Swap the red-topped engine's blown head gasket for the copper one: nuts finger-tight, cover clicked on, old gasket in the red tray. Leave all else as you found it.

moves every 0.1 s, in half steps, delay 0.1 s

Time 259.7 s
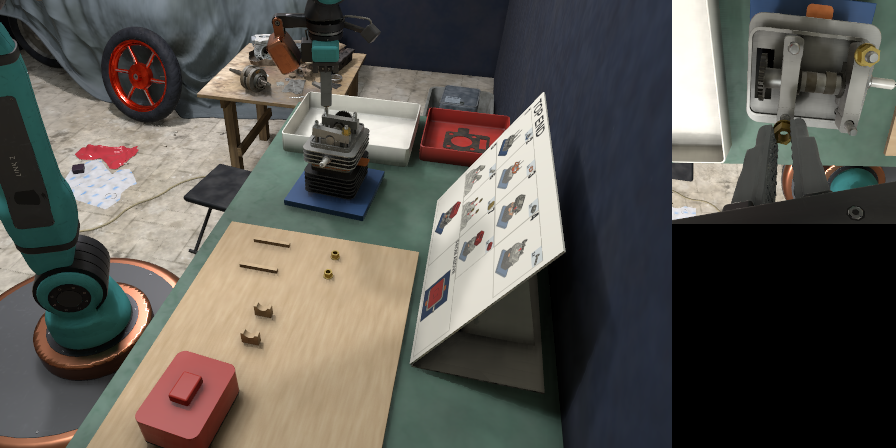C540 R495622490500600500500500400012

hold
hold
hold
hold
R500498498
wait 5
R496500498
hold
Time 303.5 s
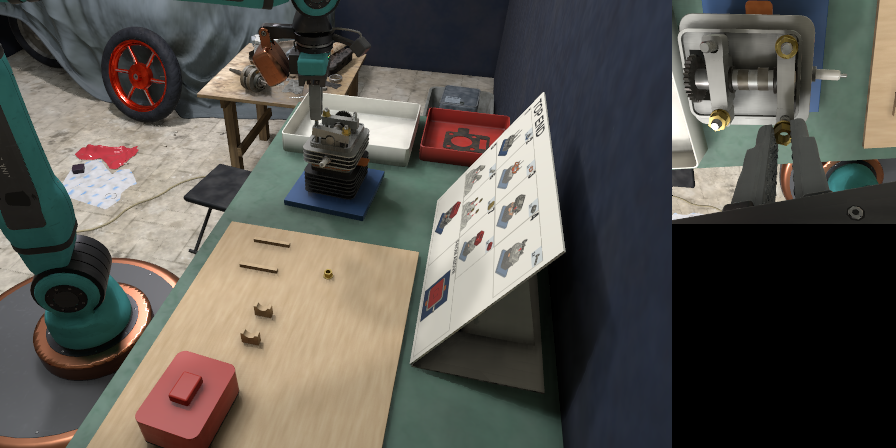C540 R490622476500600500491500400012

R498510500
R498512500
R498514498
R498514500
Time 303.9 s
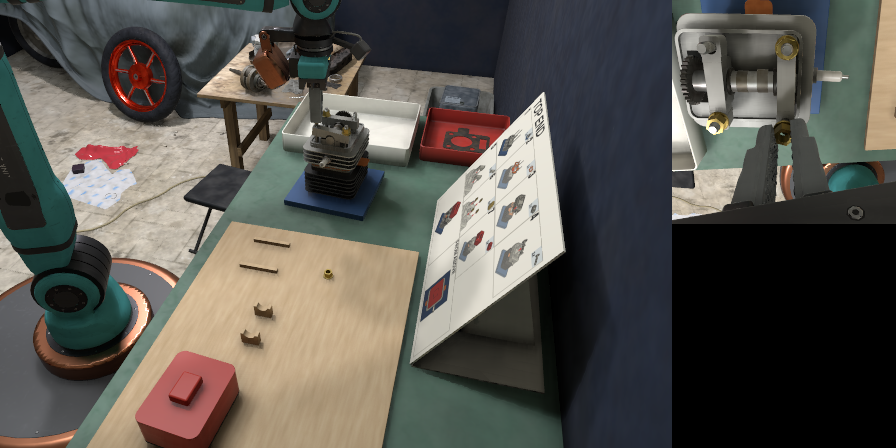C540 R490624476500600500491500400012

R498512500
R498506500
hold
hold
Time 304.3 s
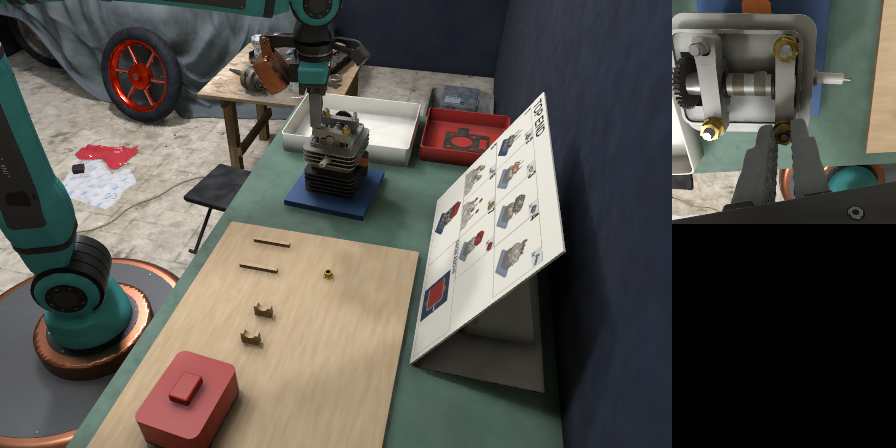C540 R490626476500600500491500400013

hold
R498500500500506500500
R498502502500544500500
R498502502500588500500
R498502502500622500500
R498502501500638500500
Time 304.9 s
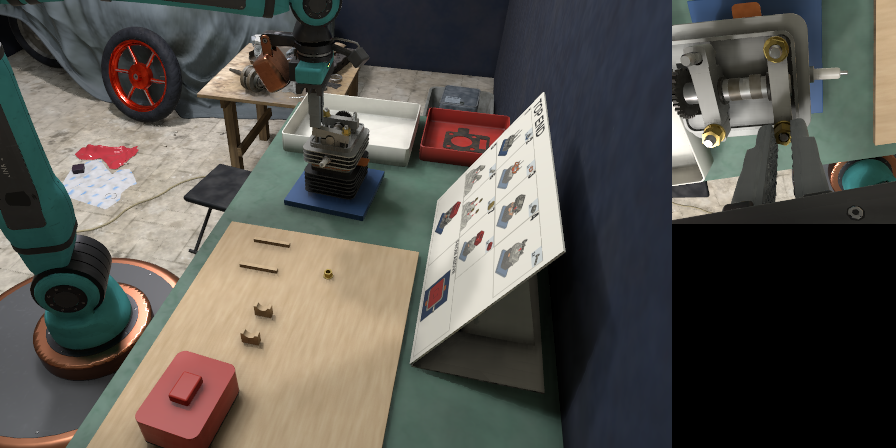C540 R490626476500600500473500404012

R498502501502644499500
R498502501502646499500
R499502501501646499500
R499502502500644500500
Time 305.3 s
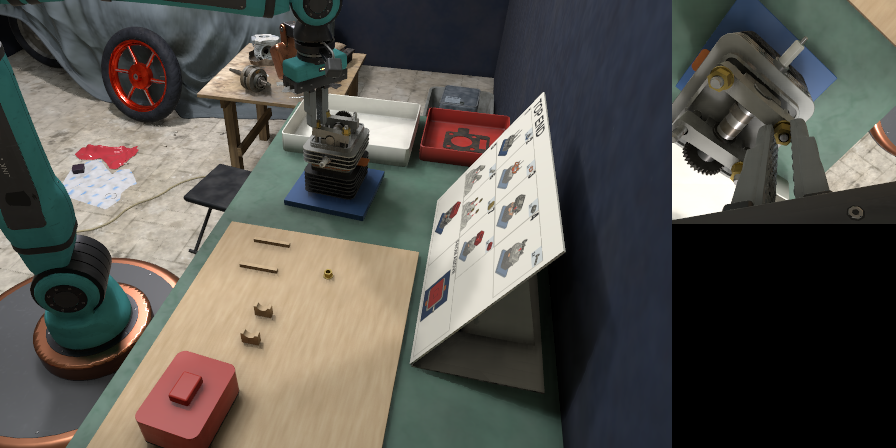C540 R490626476500600500409500459012

R499502502500644500500
R498502502500644500500
R498502502500646498500
R498502501499646498500
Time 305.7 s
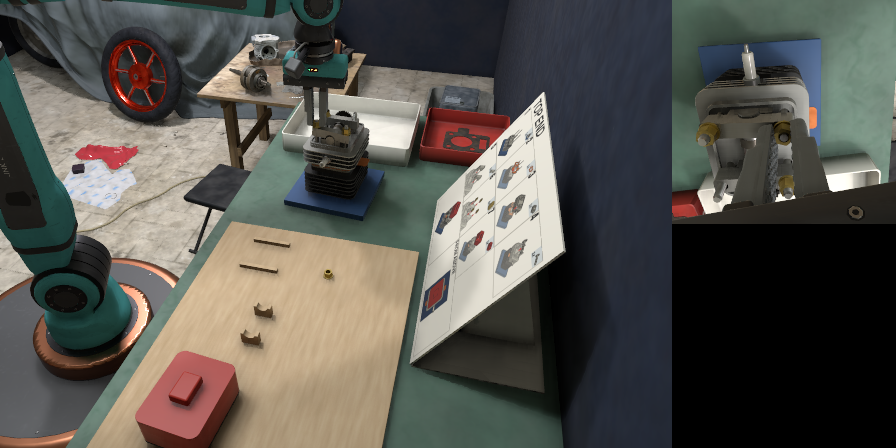C540 R490626476499600500407499536012

R498502501502646499500
R498502501502644499500
R499502502500644500500
R499502502500646500500
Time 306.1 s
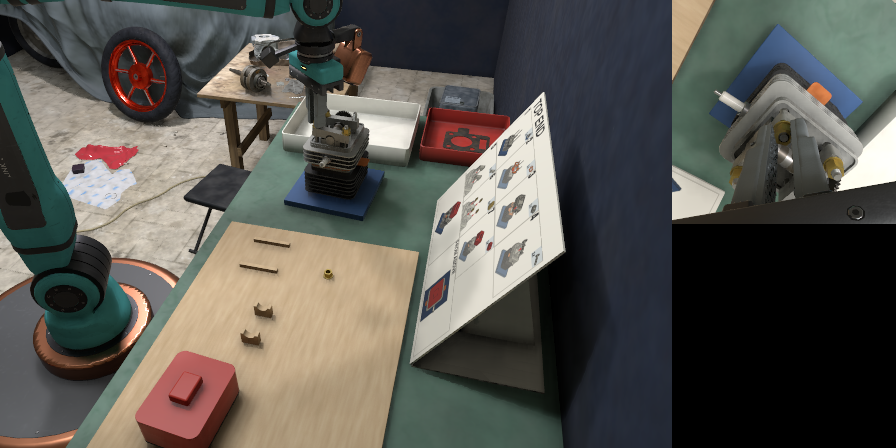C540 R490626476500600500452500588012

R498502499500646500500
R498502500500646500500
R498502500500646500500
R498502501500646500500
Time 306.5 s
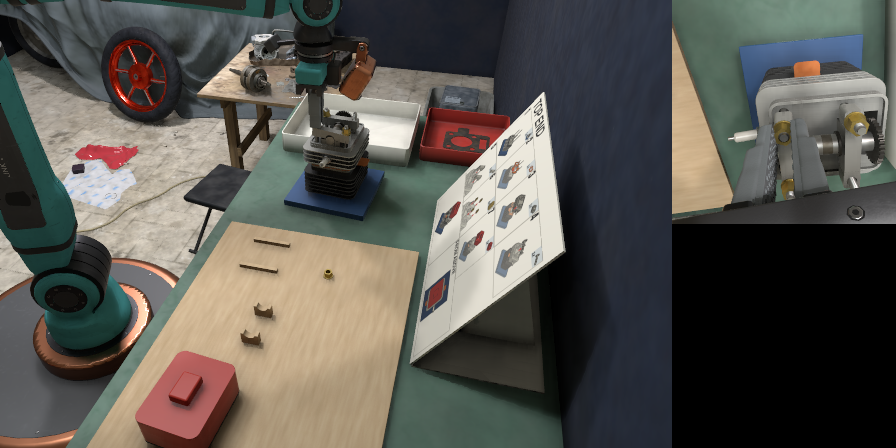C540 R490626476500600501539500592012

R498502501498644501500
R498502501498644501500
R497502500499644502500
R497502501500646500500
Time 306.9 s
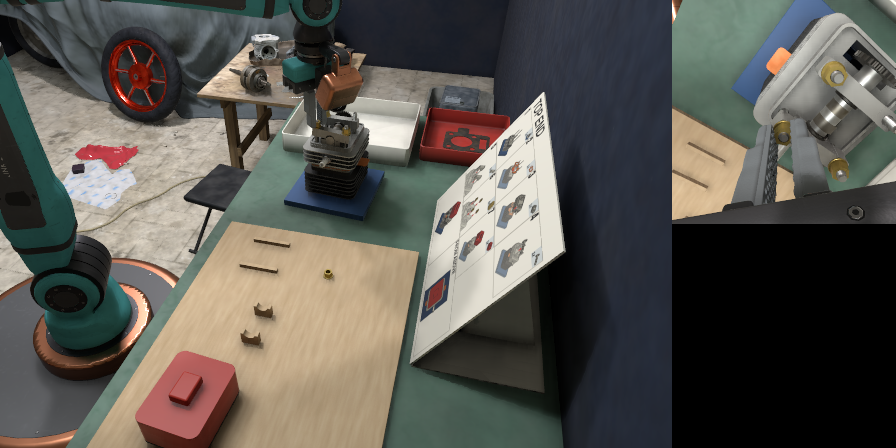C540 R490626476500600500589500545012

R498502501500646500500
R498502500500646500500
R498502500500644500500
R498500501500636500500
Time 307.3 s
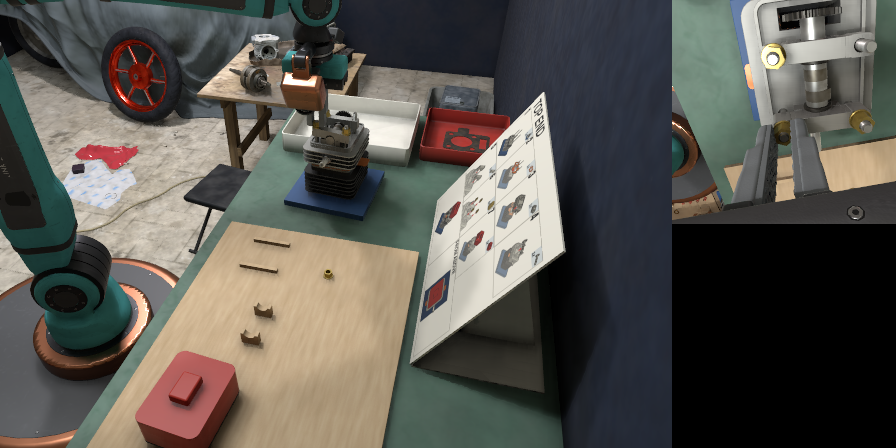C540 R490626476500600500591500458012

R498500501500624500500
R499500501501592501500
R497500500502554501500
R497500501502524501500
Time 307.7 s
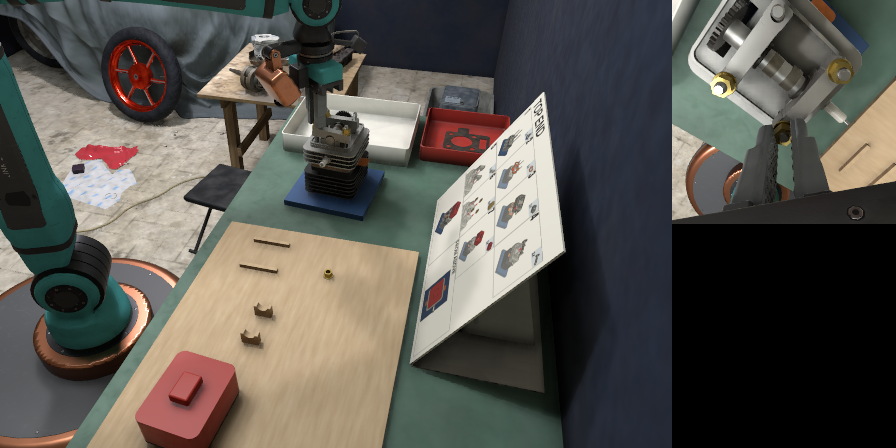C540 R490627476500600500551500414012

hold
hold
hold
R498498499500500500500
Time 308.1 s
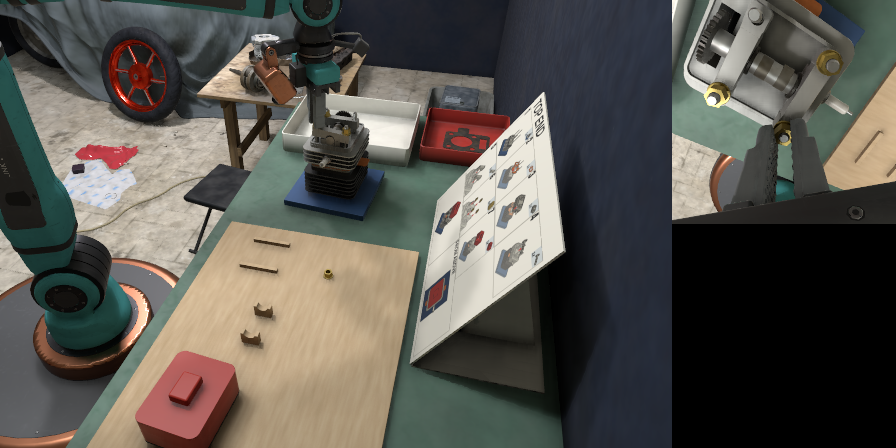C540 R490627476500600500542500409012

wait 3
R498498499500500500514
R498498499500500500509
hold
hold
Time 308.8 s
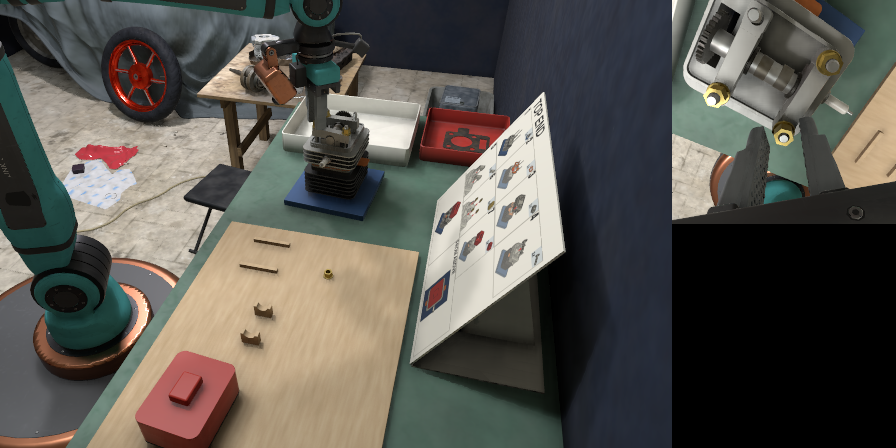C540 R490627476500600500542500409021

R497498501500492500500
R497498501500454500500
R497500501500410500500
R497498501501376498500
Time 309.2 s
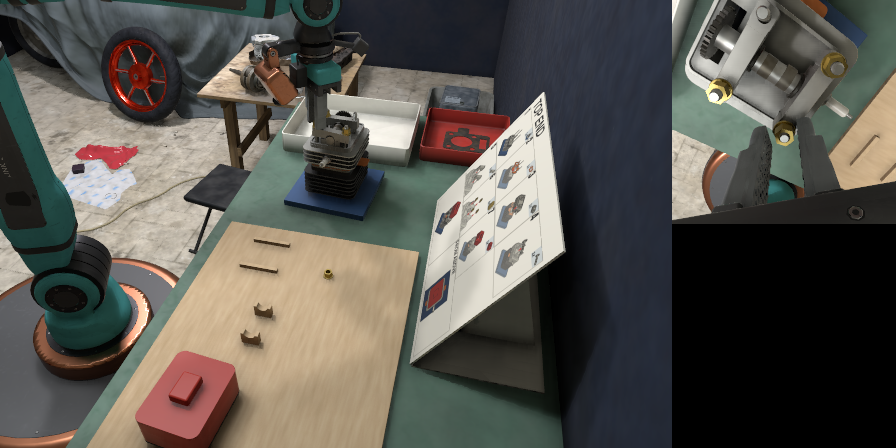C540 R490627476500600500559500419021

R500496500501360498500
R500494500500356500500
R500496500500354500500
R498498501500354500500
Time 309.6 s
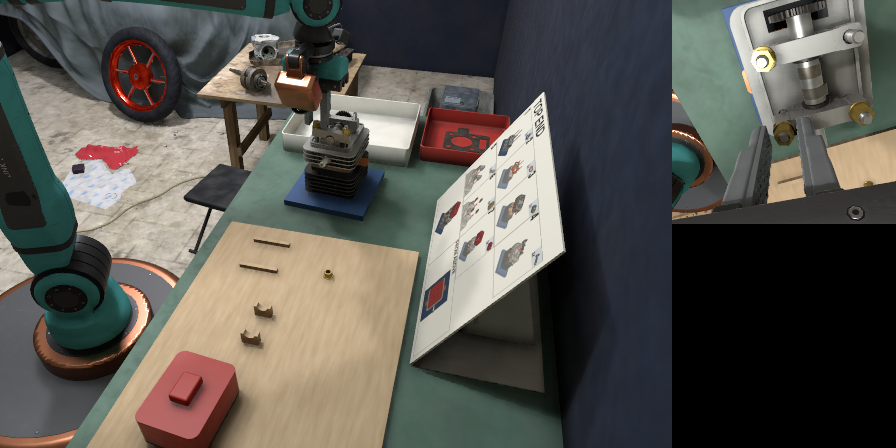C540 R490626476500600500599500484021

R496498501500354500500
R496498500500354498500
R498498500500354498500
R498498499501354498500
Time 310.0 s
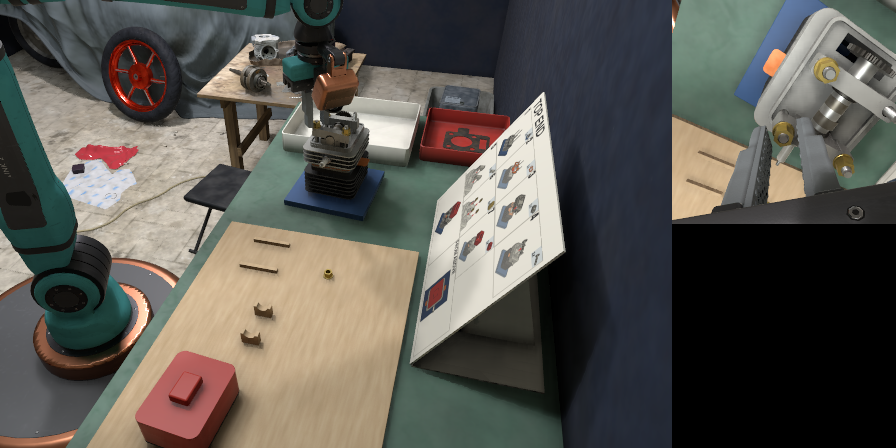C540 R490626477500600500579500561021

R498496499500354500500
R499496498500354500500
R497496499500354500500
R497498499502354499500
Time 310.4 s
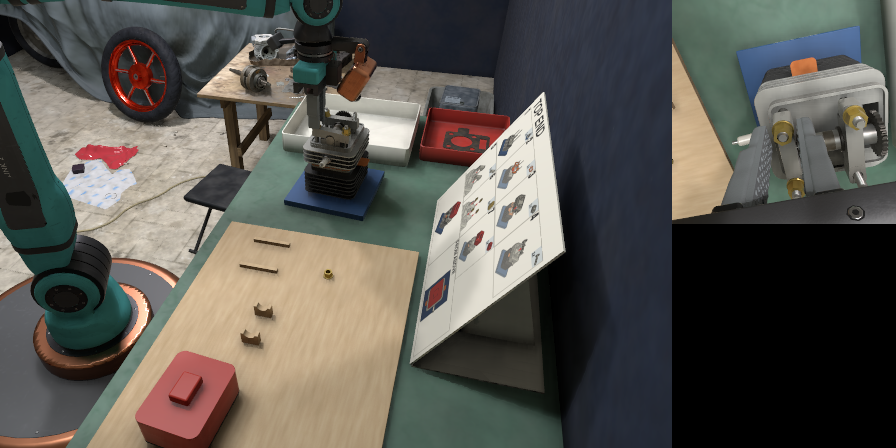C540 R490626476500600500520500598021

R498498500502354500500
R498498500502354500500
R498498499500354500500
R498498499500354500500
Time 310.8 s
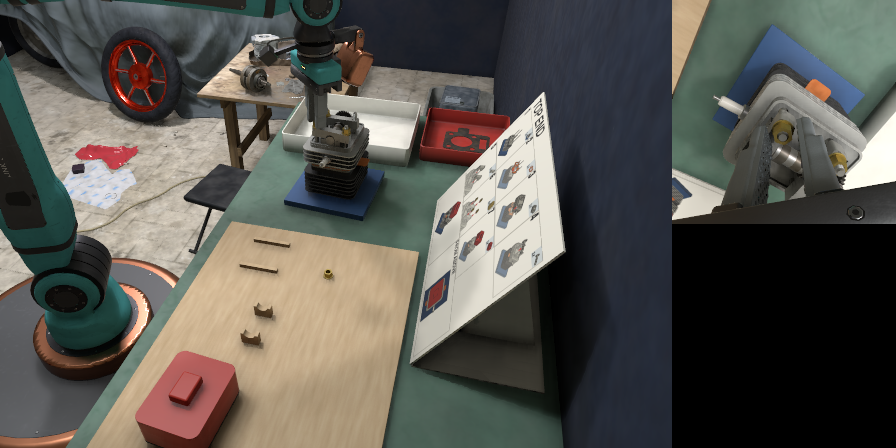C540 R490626477500600500443500582021

R498498499500354500500
R499498498500354500500
R500498500500354500500
R498498500500354500500
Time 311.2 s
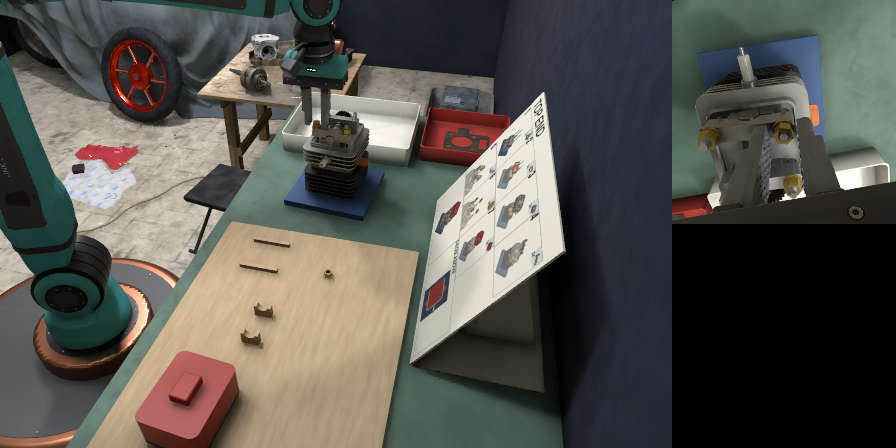C540 R490626476500600500400500505021

R498498500500354500500
R498498500500362500500
R498498499500374500500
R498498499500410500500
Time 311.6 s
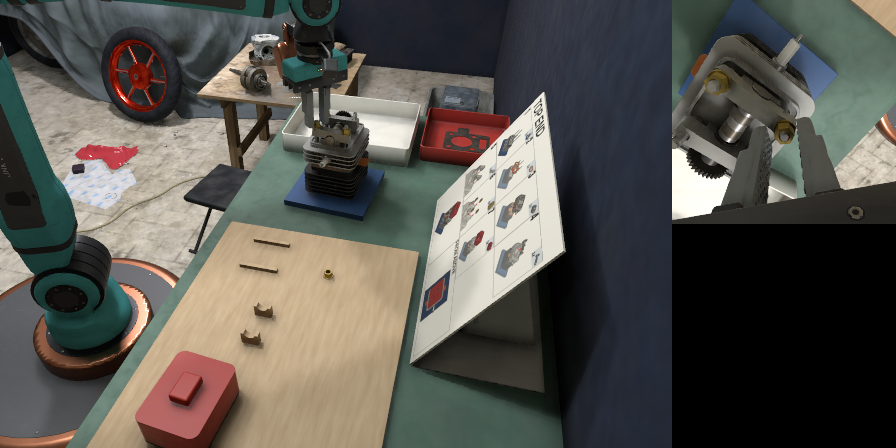C540 R490626476500600500420500440021

R499498499500448500485
hold
hold
hold
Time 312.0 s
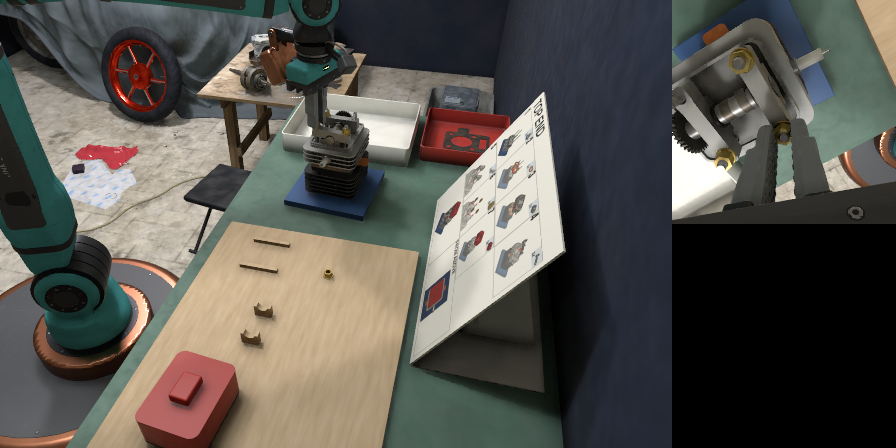C540 R490626476500600500443500418013

R498498501500504500500
R498498501500536500500
R498498501500580500500
R498498501500620500500
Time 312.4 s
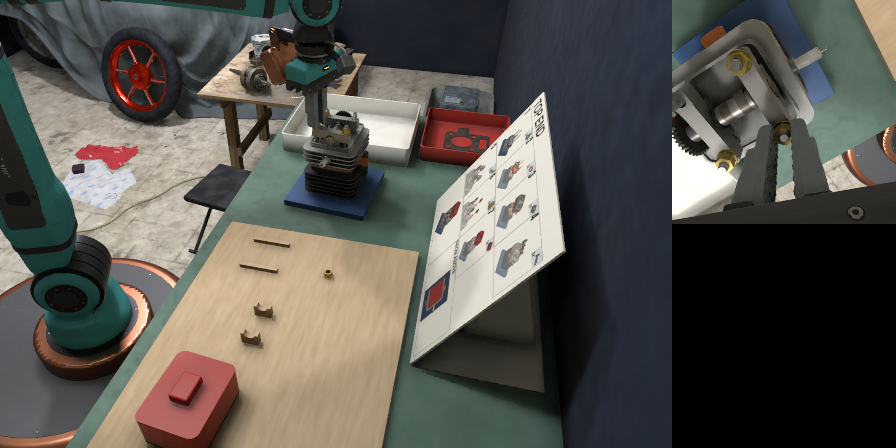C540 R490626476500600500436500423012

R499498501500638500500
R499498502500644500500
R497498501501646498500
R498498500500646498500
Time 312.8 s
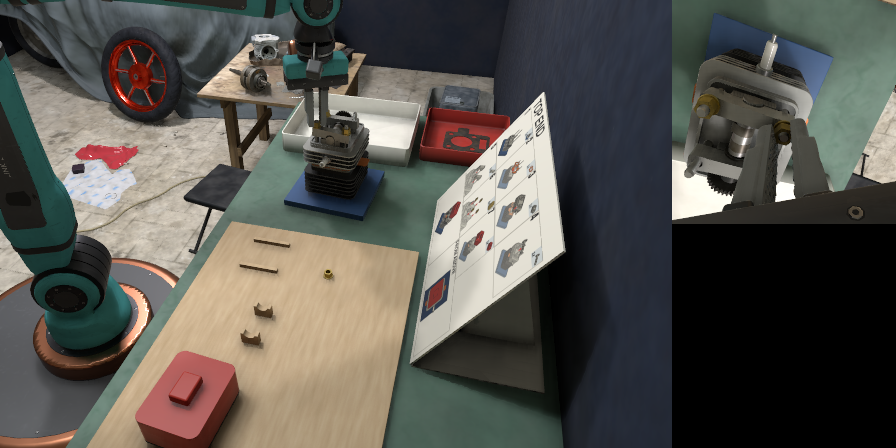C540 R490626476499600499400499497012

R498498500500646498500
R498498500502646500500
R498498501500646500500
R498498501500648500500
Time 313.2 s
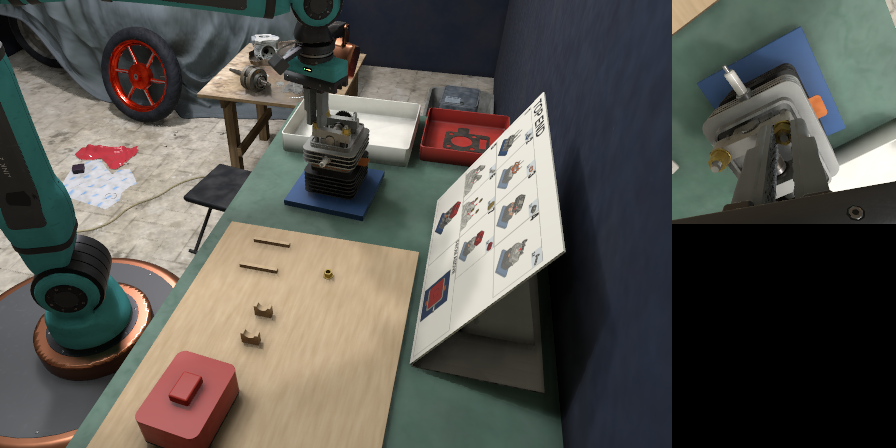C540 R490627476499600500423500563012

R499498501499646499500
R499498502498646499500
R497498501498646499500
R498498502500646498500
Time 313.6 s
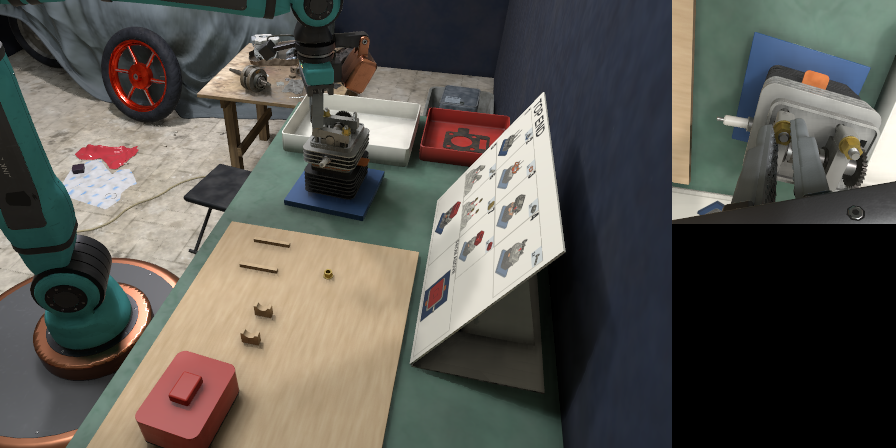C540 R490627476499600500493500600012

R498498500500646498500
R498498500500646500500
R498498501500648500500
R498498501500648500500
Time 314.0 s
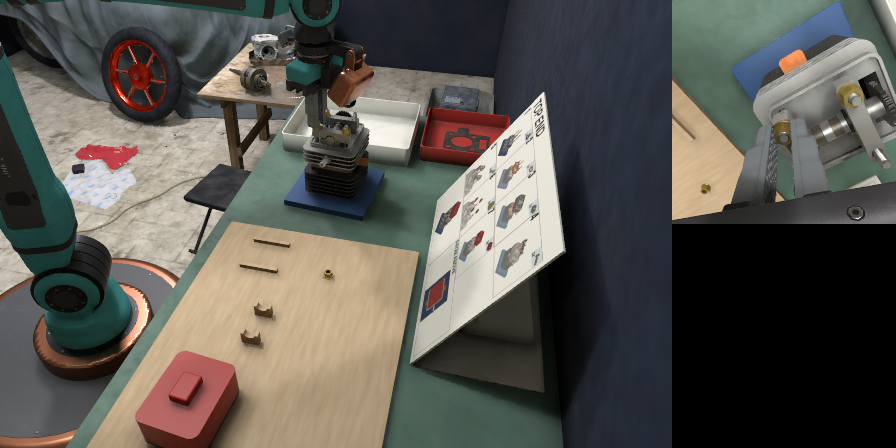C540 R490627476500600500575500566012

R499498501500646500500
R499498502500646500500
R497498501500646500500
R498498502500646500500
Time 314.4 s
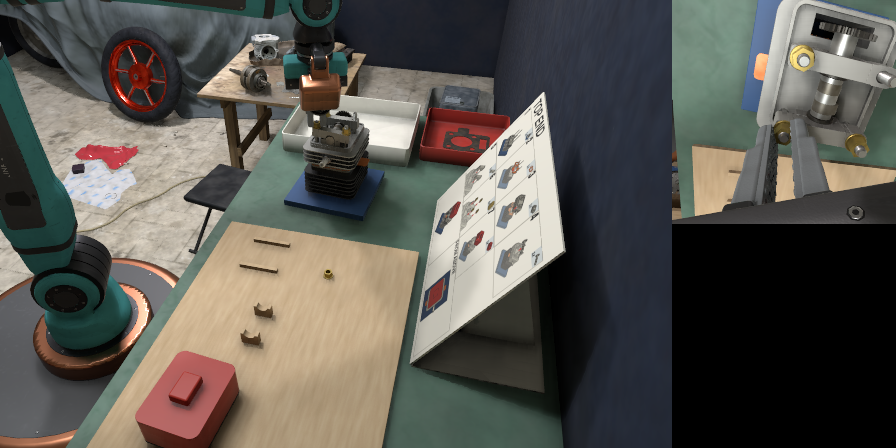C540 R490627476500600500600500501012

R498498500500646500500
R498498501500640500500
R498498501500630500500
R498498501500598500500
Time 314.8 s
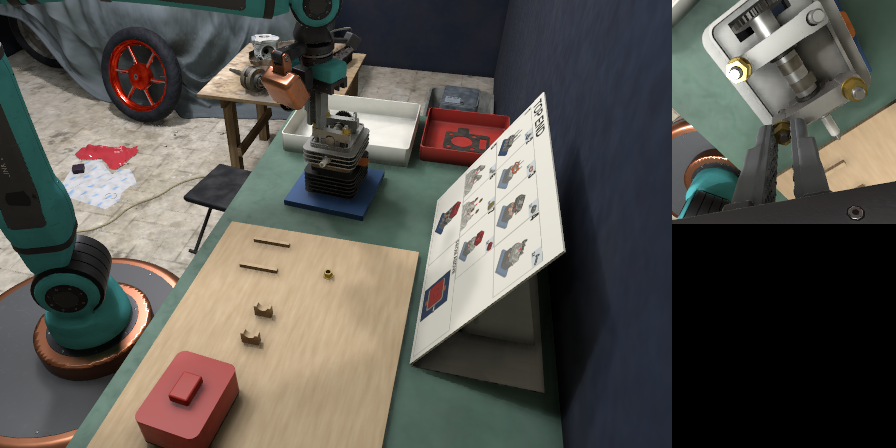C540 R490627476500600500571500429012

R499498502502560501500
hold
hold
hold
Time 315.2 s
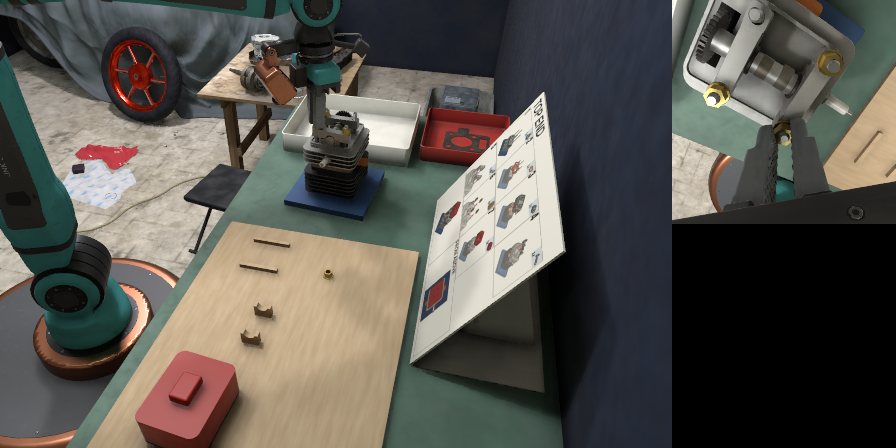C540 R490627476499600500542500409012

hold
R499498502501500498515
R499498502501500498509
hold
hold
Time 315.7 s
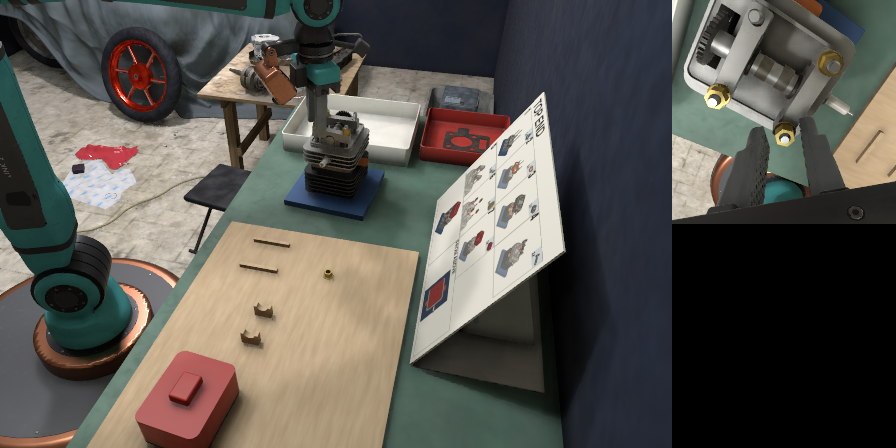C540 R490627477500600500542500409021

R498496499500488500500
R498496499500450500500
R498498499500406500500
R498498499500372500500
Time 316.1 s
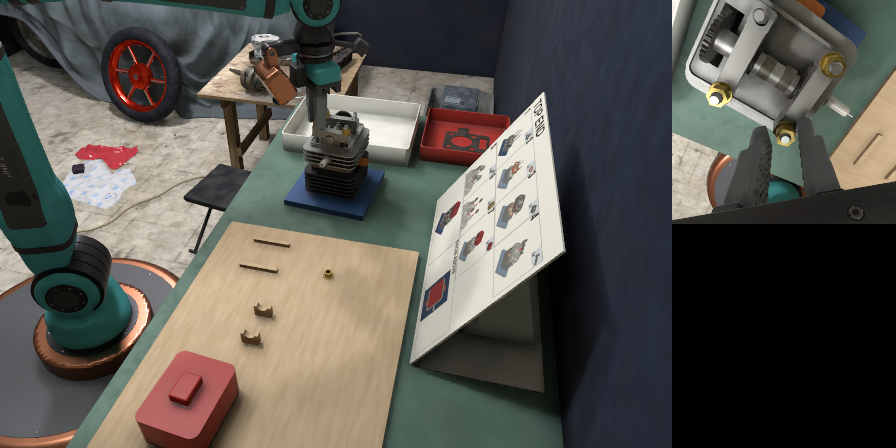C540 R490627477500600500548500412021

R498498499500358500500
R497498500500356500500
R497498499500354500500
R497498499500354500500
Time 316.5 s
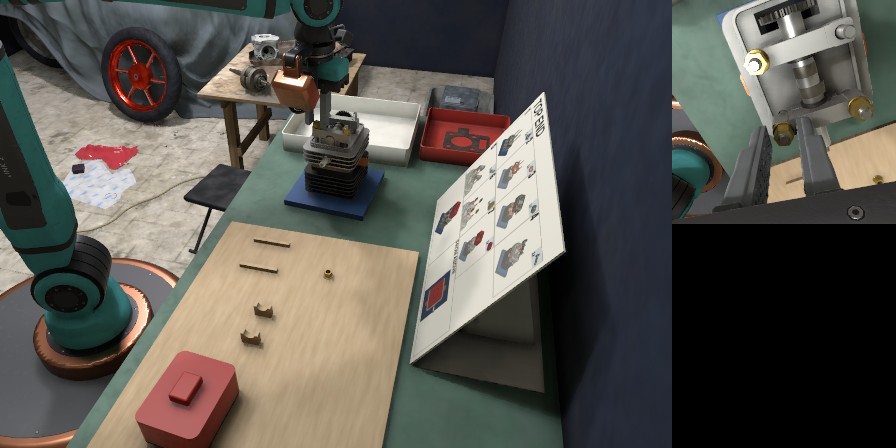C540 R490627476500600500597500476021

R498498498500354500500
R498498500500354498500
R498498499501354498500
R497498501501354498500
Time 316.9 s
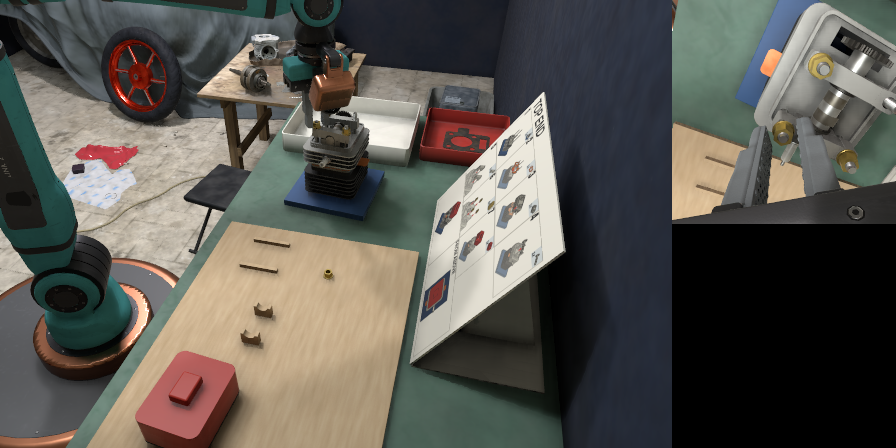C540 R490627476499600500589501545021

R497498500500354500500
R497498500500354500500
R497496499500354500500
R498496499502354499500
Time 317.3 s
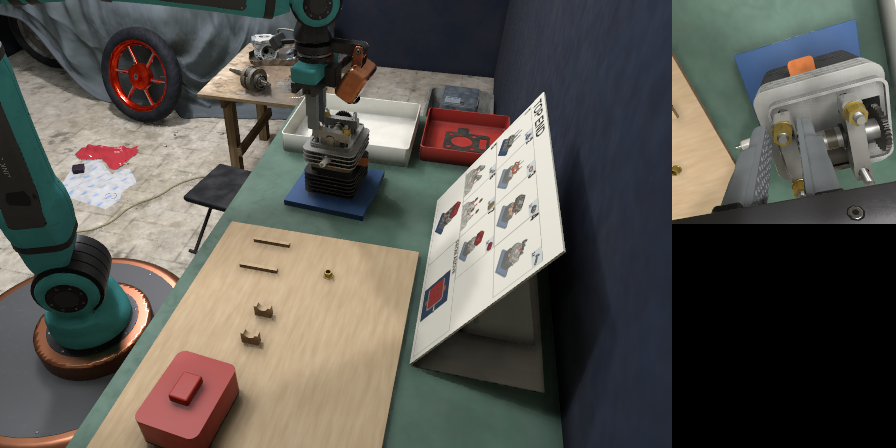C540 R490627477500600500518500598021

R498496500502354500500
R500498500500354500500
R500498500500354500500
R498498499500354500500
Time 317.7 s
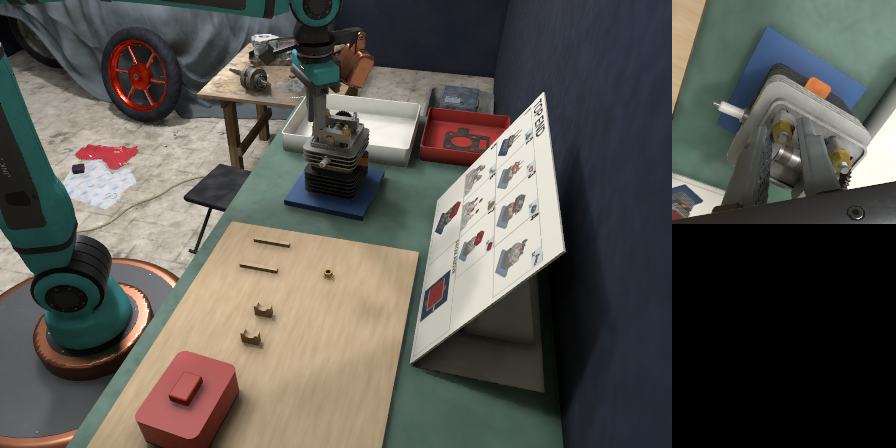C540 R490627477500600500450500586021

R499498499500354500500
R497498500500354500500
R497498499500354500500
R498498500500354500500
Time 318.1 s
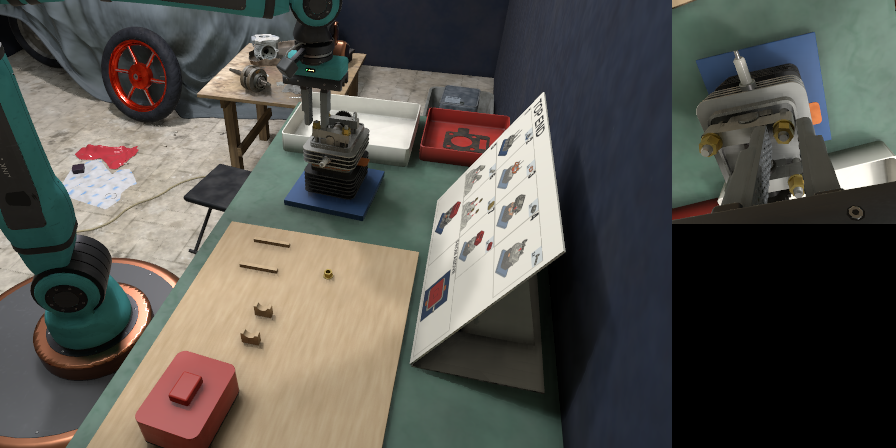C540 R490627476500600500401500513021

R498498500500354500500
R498498500500362500500
R498498499500376500500
R498498499500414500500
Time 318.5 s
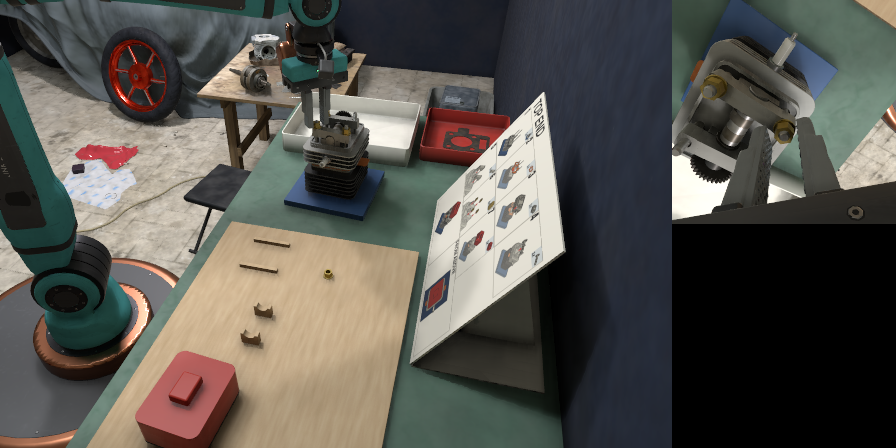C540 R490627477500600500416500446021

R499498499500452500485
hold
hold
hold
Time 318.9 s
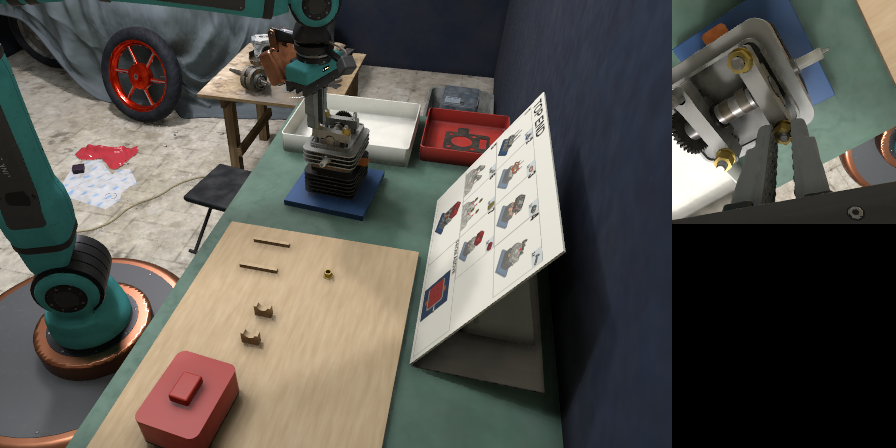C540 R490627476500600500442500418013

R500498500500506500500
R500498500500542500500
R500498500500586500500
R500498500500622500500
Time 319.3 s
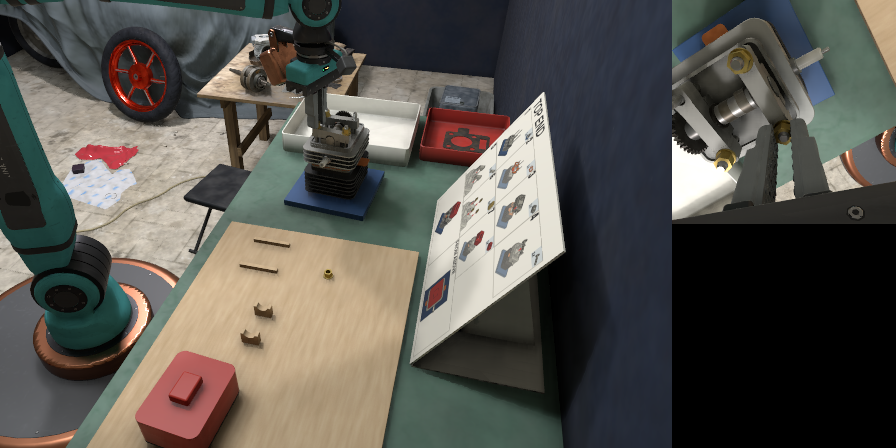C540 R490627476500600500439500421012

R500498500500640500500
R500498500500646500500
R498498499500648500500
R498498500500648498500
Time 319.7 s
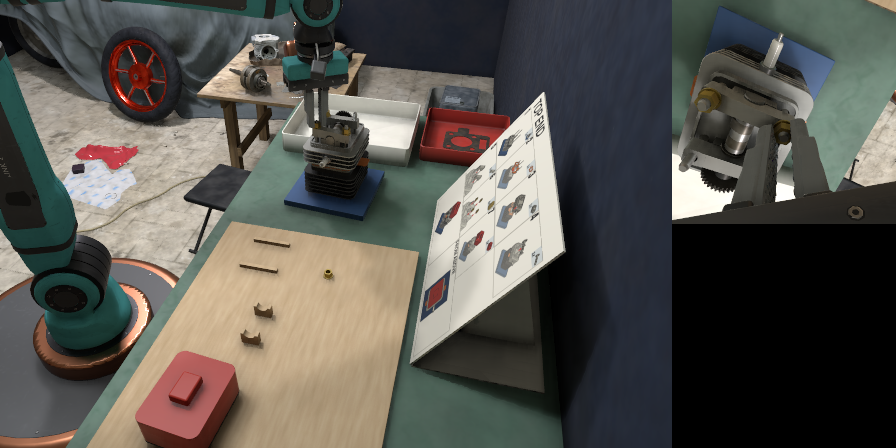C540 R490627476499600500402499479012

R498498500500648498500
R498498500500646498500
R498498501500646500500
R498498501500646500500
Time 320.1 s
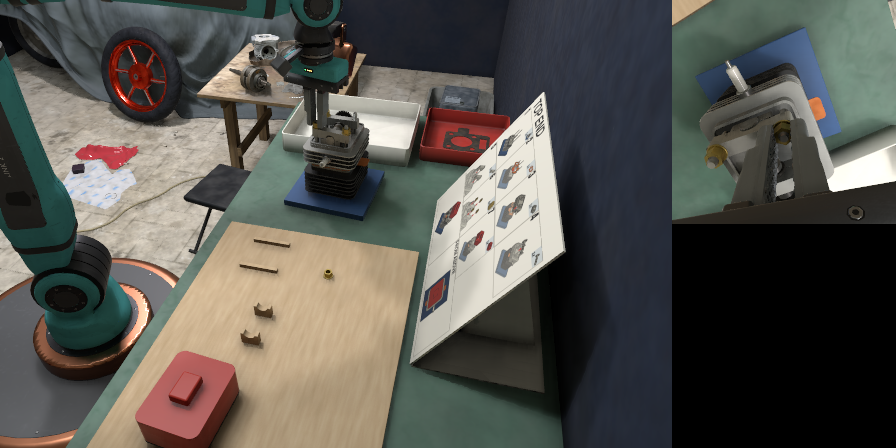C540 R490627476500600500424500565012

R497498500500646500500
R497498501500646500500
R497498501498646499500
R498498500498646500500
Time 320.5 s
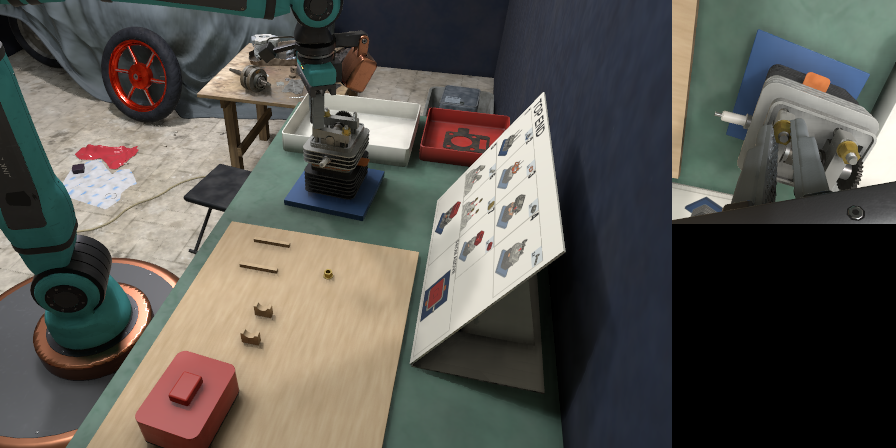C540 R490627476500600500485500599012

R498498500500646500500
R498498501500646500500
R498498501500648500500
R498498501500648500500
